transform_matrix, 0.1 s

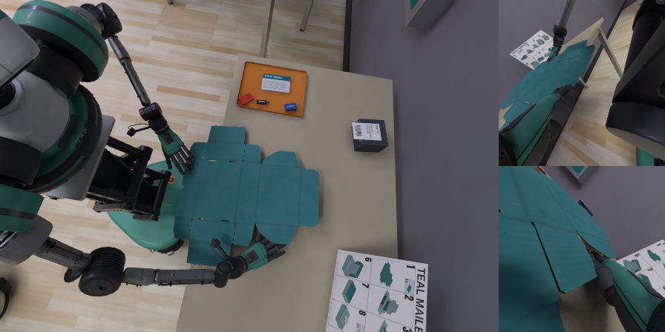R 634 -183 743, 32 9 -94, 70 65 30, 30, tips 55 104 74, 26 144 97, 4 153 102, -18 144 98, -39 121 88. L 214 128 736, 10 -11 -99, -71 69 -15, 31, tips 56 -104 75, 27 -143 97, 4 -157 96, -18 -146 97, -40 -122 85. Base. Camera 538 -208 1756, -1 33 -94, 98 17 5
right matrix: -0.641 0.698 0.318 0.634 0.754 0.651 0.089 -0.183 -0.145 0.297 -0.944 0.743; gripper: 0.030; thumb: 0.055 0.104 0.074; index: 0.026 0.144 0.097; middle: 0.004 0.153 0.102; ring: -0.018 0.144 0.098; little: -0.039 0.121 0.088
left matrix: -0.701 -0.706 0.101 0.214 -0.713 0.692 -0.112 0.128 0.010 -0.151 -0.989 0.736; gripper: 0.031; thumb: 0.056 -0.104 0.075; index: 0.027 -0.143 0.097; middle: 0.004 -0.157 0.096; ring: -0.018 -0.146 0.097; little: -0.040 -0.122 0.085
base: 0.000 0.000 0.000

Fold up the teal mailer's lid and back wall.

right matrix: -0.634 0.700 0.329 0.638 0.758 0.647 0.083 -0.170 -0.154 0.302 -0.941 0.742; index: 0.027 0.144 0.096; middle: 0.004 0.153 0.103; little: -0.040 0.123 0.085
left matrix: -0.700 -0.707 0.098 0.214 -0.714 0.691 -0.111 0.128 0.011 -0.148 -0.989 0.736; index: 0.027 -0.144 0.097; middle: 0.004 -0.154 0.100; ring: -0.018 -0.145 0.097; little: -0.040 -0.123 0.085
